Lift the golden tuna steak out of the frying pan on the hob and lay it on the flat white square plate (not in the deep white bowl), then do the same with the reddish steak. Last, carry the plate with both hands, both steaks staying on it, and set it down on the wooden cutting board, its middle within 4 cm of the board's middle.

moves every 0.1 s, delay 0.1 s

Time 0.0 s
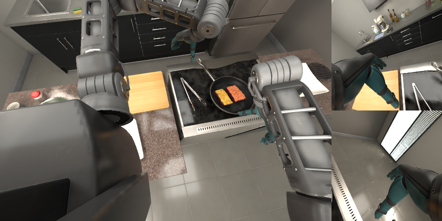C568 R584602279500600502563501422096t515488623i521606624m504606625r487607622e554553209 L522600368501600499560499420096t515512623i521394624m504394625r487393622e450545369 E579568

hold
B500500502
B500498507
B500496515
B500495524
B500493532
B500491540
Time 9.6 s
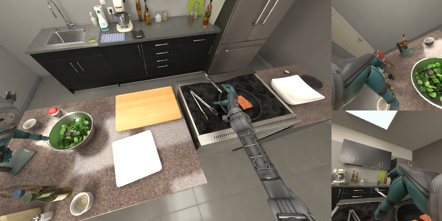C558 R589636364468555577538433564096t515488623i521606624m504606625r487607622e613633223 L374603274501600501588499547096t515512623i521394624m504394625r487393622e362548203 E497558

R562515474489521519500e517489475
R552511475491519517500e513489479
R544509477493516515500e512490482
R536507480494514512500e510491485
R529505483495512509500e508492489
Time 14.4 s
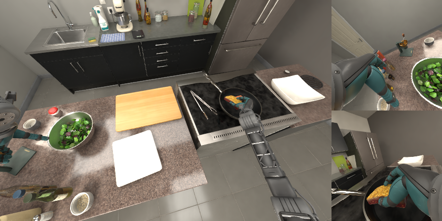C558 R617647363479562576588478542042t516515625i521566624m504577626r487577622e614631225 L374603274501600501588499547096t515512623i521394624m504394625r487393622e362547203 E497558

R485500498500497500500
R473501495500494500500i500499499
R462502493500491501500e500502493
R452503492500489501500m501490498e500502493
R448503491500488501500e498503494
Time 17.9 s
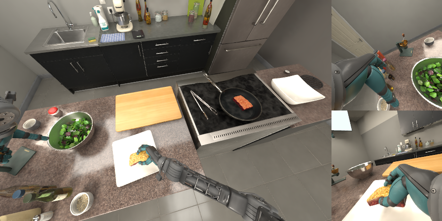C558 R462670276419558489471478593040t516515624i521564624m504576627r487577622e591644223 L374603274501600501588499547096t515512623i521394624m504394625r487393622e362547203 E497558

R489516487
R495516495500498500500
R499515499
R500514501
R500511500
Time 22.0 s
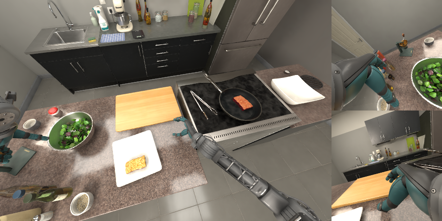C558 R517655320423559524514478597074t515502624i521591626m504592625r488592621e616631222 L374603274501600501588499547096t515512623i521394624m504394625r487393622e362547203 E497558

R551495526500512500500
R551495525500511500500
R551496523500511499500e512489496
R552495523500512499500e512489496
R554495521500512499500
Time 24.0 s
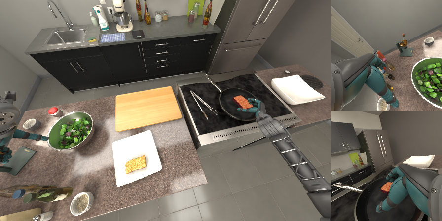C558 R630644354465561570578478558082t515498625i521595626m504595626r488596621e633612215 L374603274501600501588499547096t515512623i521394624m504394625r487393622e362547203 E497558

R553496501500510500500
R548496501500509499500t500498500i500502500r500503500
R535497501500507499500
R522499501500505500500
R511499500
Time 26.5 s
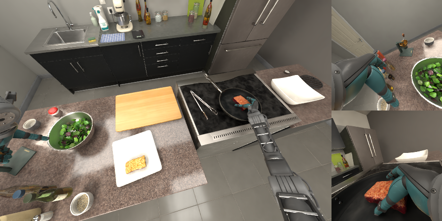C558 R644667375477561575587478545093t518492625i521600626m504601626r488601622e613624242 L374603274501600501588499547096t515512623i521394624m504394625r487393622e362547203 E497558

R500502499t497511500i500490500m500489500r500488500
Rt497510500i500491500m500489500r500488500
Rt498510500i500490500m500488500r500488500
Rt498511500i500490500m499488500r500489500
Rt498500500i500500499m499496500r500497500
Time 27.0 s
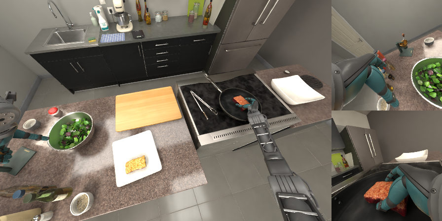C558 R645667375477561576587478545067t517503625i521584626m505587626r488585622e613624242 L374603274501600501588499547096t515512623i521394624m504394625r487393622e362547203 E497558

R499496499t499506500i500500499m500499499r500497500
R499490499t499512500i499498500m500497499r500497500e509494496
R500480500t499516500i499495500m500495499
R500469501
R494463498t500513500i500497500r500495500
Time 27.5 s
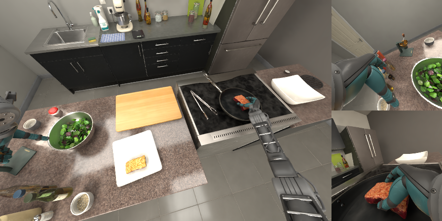C558 R644662375477562575587478544062t515506625i521580625m504586625r487584622e616623241 L374603274501600501588499547096t515512623i521394624m504394625r487393622e362547203 E497558

R489463495t500513499i500497499m501495499
R488470495i500497500
R491478497i500497500m501494500r501495500
R494488498t500512499i500496500m500494500r501496499
Rt500513499m500493500r501498499
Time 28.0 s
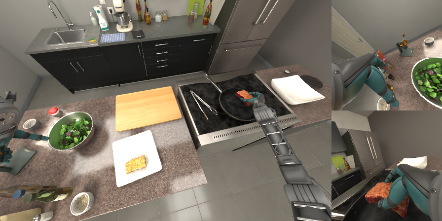C558 R640648373477562575587478544057t516509625i521578625m504584625r487582622e622620236 L374603274501600501588499547096t515512623i521394624m504394625r487393622e362547203 E497558

Ri500496499
Rt500513499m501493499
Rt500513499i500497500m501492499r500498500
hold
R497499499500499500500t500514499
R491500496500498500500i500498500r501498500
R480501492500495500500e506499489
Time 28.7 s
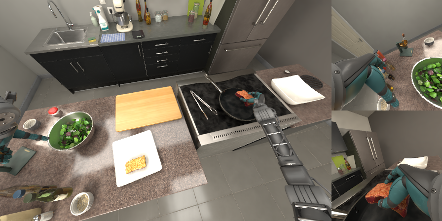C558 R638647373476561575586478545053t516511624i521575625m504583626r487584622e622620235 L374603274501600501588499547096t515512623i521394624m504394625r487393622e362547203 E497558

R468502486500493500500i500497500m500492499e508500483
R458502482500490500500r500498500
R451502479500489501500
R448502479500488501500t500514499
R447502479500488501500m501492499
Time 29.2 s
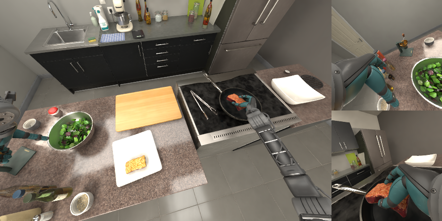C558 R619648364465561571579478557052t516511625i521573625m503583626r487584622e625620226 L374603274501600501588499547096t515512623i521394624m504394625r487393622e362547203 E497558

R448503479500488500500e504499484
R448502478500488501500i500498499e504498486
R448502478500487501500e502499488
R448502479500487501500e500502490
R448503479500488500500e500502493
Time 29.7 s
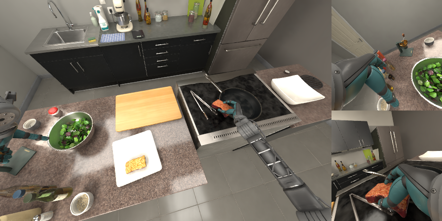C558 R591650352451561562565478573051t516512625i521573625m503583626r487584622e626621218 L374603274501600501588499547096t515512623i521394624m504394625r487393622e362547203 E497558

R447502479501488501500e499503495
R447502479501488501500e498503496
R447502479500488501500r501498500
R448502479500488500500
R448502479500487500500
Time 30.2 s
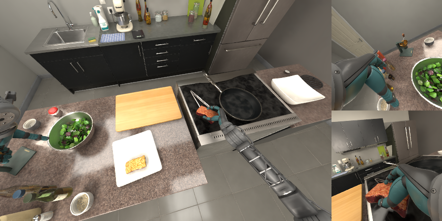C558 R564651341439560551549478584051t516512625i521573625m503582626r487584622e625623216 L374603274501600501588499547096t515512623i521394624m504394625r487393622e362547203 E497558

R447502479500487501500
R447502480500488501500r500498500
R447503479500488501500e492507507
R447503479500488500500e492506510
R448502479500488500500e490507511
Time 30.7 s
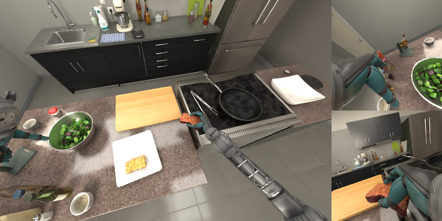C558 R537653329429560537530479593051t516512625i521573625m504583626r487585622e621627217 L374603274501600501588499547096t515512623i521394624m504394625r487393622e362547203 E497558

R447502479500488501500e487509511
R447504479500488501500e485510512
R447506480501488501500e484510514
R448509480500488501500e482511514
R448511479500488501500e480511514
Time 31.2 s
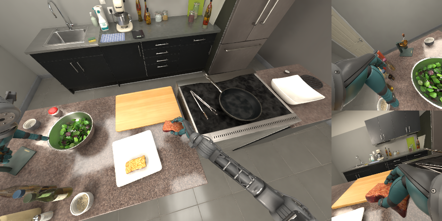C558 R509656318422559522510478597051t516512625i521573625m504583626r487585622e613632223 L374603274501600501588499547096t515512623i521394624m504394625r487393622e362547203 E497558

R449513479500488500500
R449513480501488500500
R449513480500489500500
R448513480500489500500
R448513480500488501500
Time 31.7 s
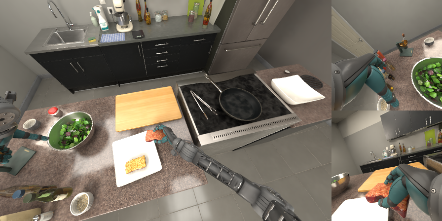C558 R483663306419558505491478597051t516512625i521573625m504583626r487585622e601638230 L374603274501600501588499547096t515512623i521394624m504394625r487393622e362547203 E497558

R449514480500488501500
R450514480500489500500e471503521
R450513480500489500500
R455513483500490500500
R464514487500492500500
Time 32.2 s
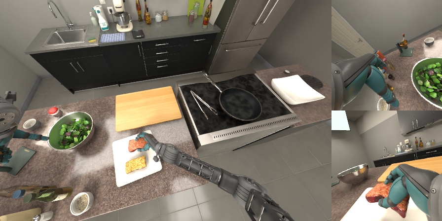C558 R457670295419558489471478593051t516512625i521573624m504583626r487585622e586641239 L374603274501600501588499547096t515512623i521394624m504394625r487393622e362547203 E497558

R476516491500495500500
R488516495500497500500
R497517498
R500515499
R500513500
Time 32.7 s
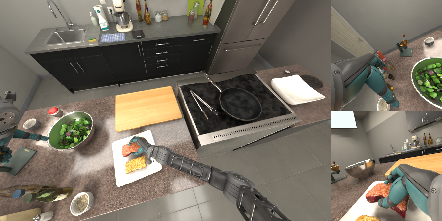C558 R448679292420558483465478591050t516512625i521572624m504583626r487585622e577641243 L374603274501600501588499547096t515512623i521394624m504394625r487393622e362547203 E497558

R500508500
R500505501t500512499i499500501m501493499r501499499
Rt499504500i500506501m500498499r501501500
R500500500t499497500i500513501m500503499r500503500
Rt499494500i500514500m500504499r500503500
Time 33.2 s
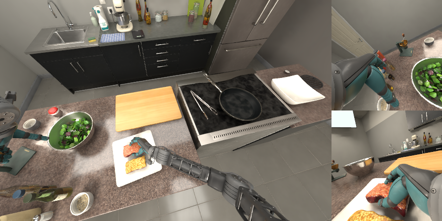C558 R448682292420558483465478591055t516510625i521576625m503585626r487586622e575642242 L374603274501600501588499547096t515512623i521394624m504394625r487393622e362547203 E497558

Rm501503499
Rt500499500
Rt501488499i500512500m501513499r501512500
Rt501487499m500511500r501514499
Rm500508500r500510499
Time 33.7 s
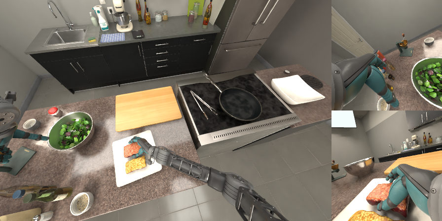C558 R448682292420558483465478591081t515499624i521594626m504595625r488595622e576642241 L374603274501600501588499547096t515512623i521394624m504394625r487393622e362547203 E497558

R500500500t500498500r500501500
Rt500502501
hold
Rt500502500
hold
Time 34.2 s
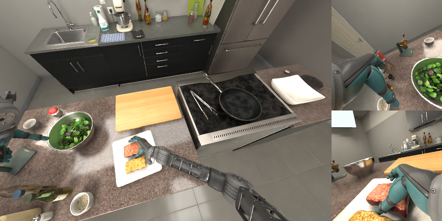C558 R448682292420558484465478591090t515494625i521598625m504599625r488600622e576642242 L374603274501600501588499547096t515512623i521394624m504394625r487393622e362547203 E497558

hold
R500495500
R500489500m500499500r500499500
R501480501
R501475502499501500500t500504500i500496500m500495500r500496500
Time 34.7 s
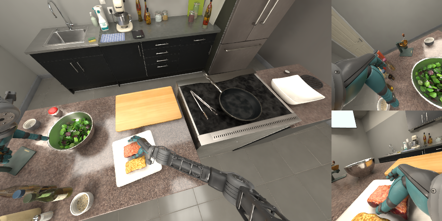C558 R448679292420558484465478591089t515495624i521598625m504599625r488599622e576642242 L374603274501600501588499547096t515512623i521394624m504394625r487393622e362547203 E497558

R502475505496503499500t500506501i500498500m500498500r500496500
R504481507492505499500t500505500i500496500m500495500r500496500e505495508
R506488511488507498500t500505500i500496500m500495500r500496500e503495508
R508495514486509498500i500490500m500495501r500495500
R508499515484510498500t500504500i500496500m500495500r500495500
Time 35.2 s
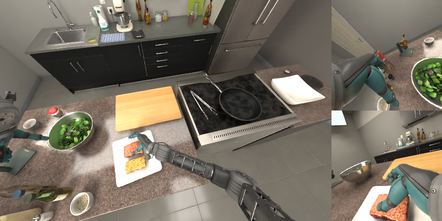C558 R450669295420557483473491596075t515502624i521592626m504592625r488593622e579640245 L374603274501600501588499547096t515512623i521394624m504394625r487393622e362547203 E497558

R509501513483510498500t500505500i500496500m500495500r500495500
R510500513483510497500i500498500m500495500r500495500
R510500511483510497500t500504500i500497500m500499500
R510499509484510497500t500502500m500499500
R511499508484510497500t500504500i500498500m500499500e499499502 L500501500t500496501i500505501m500505500r500505500
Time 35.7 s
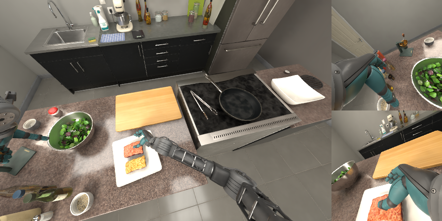C558 R455669302419555480490520597063t515508624i521586626m504587625r488586622e578640246 L374603274501600501588499547096t515512623i521394624m504394625r487393622e362547203 E497558

R512499507484510497500t499500500i500500499e499499503 L504506501500501498500e502494501
R512499506483510497500i500501500e498499503 L508513503500503496500t500490501i500509501m500510500r500510500e504488501
R512498504483510497500t500498500i500501500e498499502 L515524505501506492500t500487500i500512500m500512500r500512500e506483503
R512497503484510497500t500499500e498499502 L521535506502508488500t500488500i500512500m500512500r500512500e506484506
R513497501484510496500e498499502 L526542507502508485500t500495500i500502500m500501500r500506500e500500506
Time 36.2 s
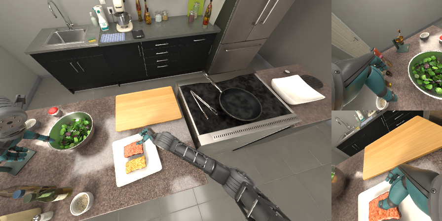C558 R461668305418553479509548587062t515508624i521586625m504586625r488586622e577640247 L378610276509600502590491542077t515499624i521408626m504407625r488406622e364543203 E497558

R513497499483510496500 L529544506503508484500t500488500i500506500m500505500r500506500e494519504
R513496498483510496500 L531544503504507483500t500496500i500504500m500505500e491531500
R514495497483509495500 L532543501505506483500t500486500i500507500m500505500e491533496
R515494495483509494500 L533542499505505482500t500502500i500501500m500503500e493529495
R516493494484509494500 L534540497506504482500m500501500e496521495
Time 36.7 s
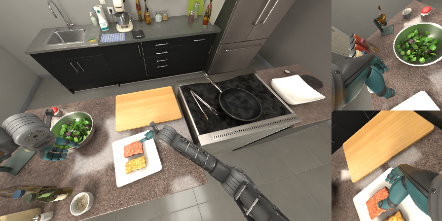C558 R468666304418553478527570566063t515508624i521586625m504586625r488586622e575639248 L395632278537593505588463530057t515486625i521416626m504414625r488414622e361551205 E497558

R517493492484508494500 L533538495506502482500e498509496
R517492491484508493500 L531536493507500482500e500500496
R518491490485508492500 L528533490507498482500
R518491489485508492500 L525531488508496483500
R519494488486507492500 L521530487508495485500
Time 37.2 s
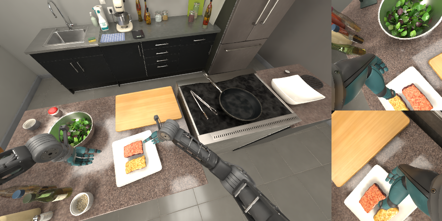C558 R477662299421557475545580540063t515508624i521586625m504586625r488586622e575638249 L412649275564575515572434523062t515492625i521415626m504414625r488414622e360557203 E497558

R518499489487506492500 L517531486507494487500
R514510491490504494500 L511534488505494490500
R508519495494502496500 L507535491503496494500
R504522497497501498500 L503530496502498497500
R501517499 L501521498
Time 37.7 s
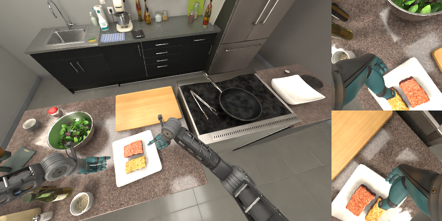C558 R484666295425560471556580522063t515508624i521586625m504586625r488586622e575638249 L419666270575560527557420521062t515492625i521415626m504414625r488414622e360560202 E497558

R500510500 L499511500
hold
hold
hold
R500506501 L503504502
R499512501 L506510503
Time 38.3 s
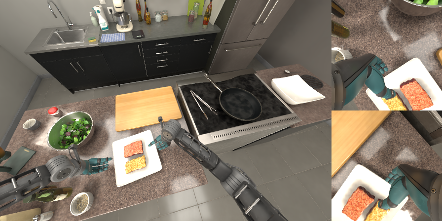C558 R484670295425560471556580521063t515508624i521586625m504586625r488586622e575639247 L419670270575560528556420521062t515492625i521415626m504414625r488414622e359565202 E497558

R498517501 L508516504500499500500
R497518500 L508517503
R497517500 L506516502
R498513499 L503513501
R499509500 L501509501
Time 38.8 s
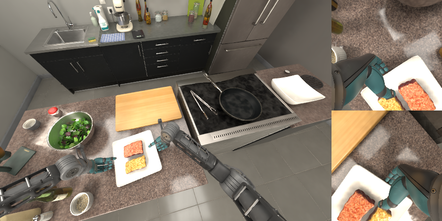C558 R483677295425560471556580521063t515508624i521586625m504586625r488586622e575640246 L423677272575560528556420521062t515492625i521415626m504414625r488414622e360577201 E497558

R499506500e501498501 L501506501
hold
Rm500502500 L501502500
R500502499 L501502500500500500500
Rm500503500 Lm500497500
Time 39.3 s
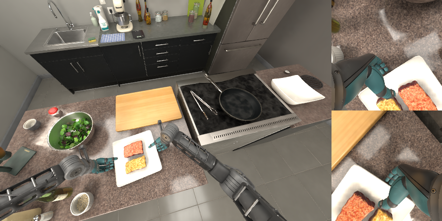C558 R483680295426560472557580521061t515508624i521586625m504583625r488586622e575640246 L423680272574561528557420521061t515492625i521415626m504417625r488414622e360581201 E497558

Rm500504500 L501501500m500496501
Lm500495501
R498501499m500505501 L503500500m500494501
R496501498 L505500501
R492501496m500505501 L508500502m501495500
R490502495 L511501503m501496500
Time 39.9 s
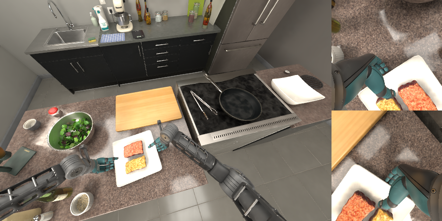C558 R482680295426561472557579522062t515508624i521586625m504585625r488586622e574640246 L423679272574561528557421522062t515492625i521415626m504414626r488414622e360581201 E497558

R490502495m500504500 L511501503
R492502496t500506500m500502500 L509501502t500494500i500505500m500504500r500506500
R493502496t500512500m501500500 L506501501t500488500i500499500m500511500r500504500
R494501496i500499500r499500500 Lm499500500r500501500
Rt500511500i500499500 Lt500489500r500499500
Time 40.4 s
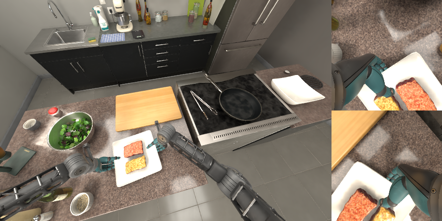C558 R480680294427562472558579522056t515516625i521587625m504587625r488588622e572640246 L426679273574562528558421522054t515484625i521414626m504416626r487415622e361585201 E497558

R495502497t500499500m500499500 Lt500501500i500501500m500501500r500501500
Rt500503499i500494500m500497500r500499500 Lt500497499i500505500m500505499r500501500
Rt501510497i500489500m500495499r501498500 Lt501490497i500510499m500508499r500502500
Rt502520495i500485499m500492499r501496500 L503501500t502480495i500514499m500510499r500503500
Rt502521494i499484499m500492499 Lt502480494i499515499m500510499r500504500
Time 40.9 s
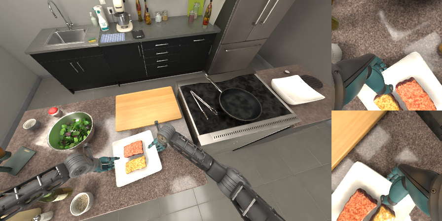C558 R480680294427562472558578522044t516526623i521585625m504586625r488588622e572640247 L426679274574562528558421522042t516473623i521416625m504416625r487414622e361585201 E497558

Rt501517495i499482498m500489499r500496500 Lt501483494i499517498m500513498r500504500
R495500496t501511497i499482498m500489500r500496500 Lt501489496i499517497m500513498r500504500
Rt500507498i500482497m500489499r500496500 Li500516497m500512498r500504500
Rt500505499i500484497m500490499r500496500 Lt500495500i500514498m500511499r500504500
Rt500505499i500485497m500490499r500496500 Lt500496500i500513498m500510499r500504499
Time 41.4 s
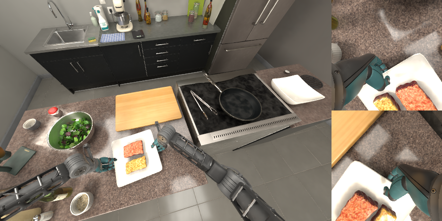C558 R480681293426561472558579521011t517548617i521573624m504575624r488581622e572640246 L427680273574561528557421522010t518452616i521428624m504426624r487420622e361586201 E497558

Ri500486497r500496500 Lt500496500i500512498m500510499r500504499
Rt500504499i500487498m501492499r500496499 Lt500496499i500512498m500510498r500504500
R496497500t500504499i500488497m501492498r500496499 Lt500496499i500511498m500509498r500503500
Ri499488497r500496500 Lt500496499i500511497m500509498r500503500
Rt500503499m500493498r500497500 Lt500496499m500509498r500503500
Rt500504499i499488497m500492498r500497500 Lt500495498i499511497m501510498r500503500
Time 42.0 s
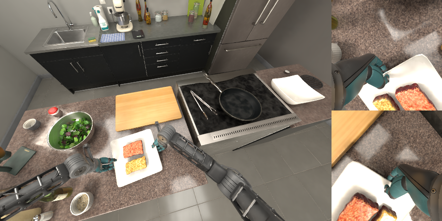C558 R479681293426561472557579521000t517553616i521566624m504569624r488574621e572641246 L427680273574561528557421522000t518447617i521436624m504433625r488427621e361585201 E497558

Rr500497500 Lr500503500
Rt501504498i500488497 Lt501495498i499511497r500503500
Rt501505497i500487496m500492498r500497500 Lt501494498i500512497m500510497
Lt501494497r500503500
R495494500m500492498r500497499e500498505 L504495503500500499500t501493496i500513496m500511496
R495490500499500501500e501495509 L504491503499500498500
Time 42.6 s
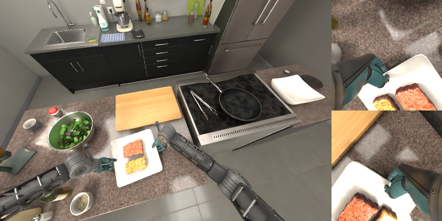C558 R480681293426561472557579521000t517554617i521565624m504568625r488572621e572641246 L426680273574561528557421522000t518447617i521436625m504433625r487429621e361585201 E497558

R495484501497500500500e503491515 L504485505499500498500r500503499
R496479502496499500500r500498500e503487520 L504480506498500498500
R498474507496499500500t501506498e503484523 L507475509497500497500
R503472512496499499500t501507497e501485521 L508472512496499497500t502492496m500510497
R507473519496499499500e498486519 L512472518496498498500
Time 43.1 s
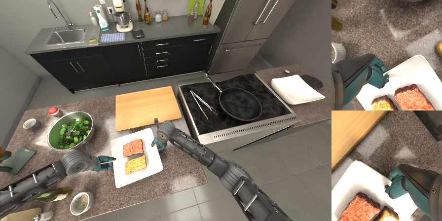C558 R479674294427560469558580518000t516553617i521565624m504568625r488571621e574636253 L427674274575561526556421525000t517447617i522437625m504434625r487431621e360583202 E497558

R509476525497498499500t503509495i499487496m500492497 L515476523497497498500
R512481528498497500500 L518482525499497498500t503490495
R511486527499497500500 L517488523499497499500m501511496
R508492520499497500500 L514492517
R504494514 L510495512500498499500
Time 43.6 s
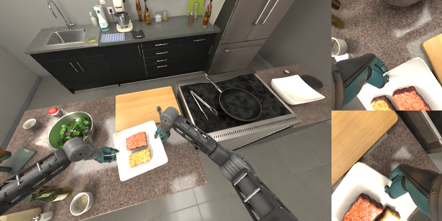C558 R485665306429560464559579517000t516553618i521564624m504568625r488572622e573629262 L434664284575561526553421530000t516448618i522437624m504434626r487430621e363593206 E497558

R501496507 L505496506m500511496
R499497503500500501500 L503497503
R498498500
hold
hold
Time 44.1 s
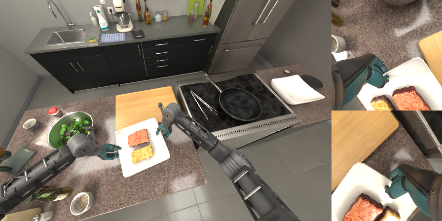C558 R487664309429560463558579517000t516553617i521564624m504568625r488572622e573628263 L436663287575561527553421531000t516448618i522437624m504434626r487430621e365597207 E497558

B506501498
Rt505509495 Lt504489494r501502500 B516503494
B529505490
B540508487
B550510484
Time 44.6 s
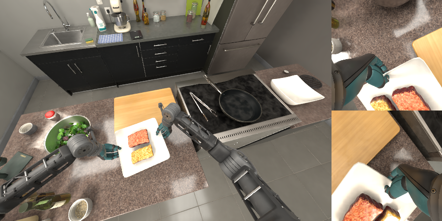C558 R487664309429560463558579517000t516553617i521564624m504568625r488572622e573628262 L436663287575561527553421531000t517448618i522437624m504434626r488429622e365597205 E497558

B558512481
B564514478
B567516477
B567517477
B565518478
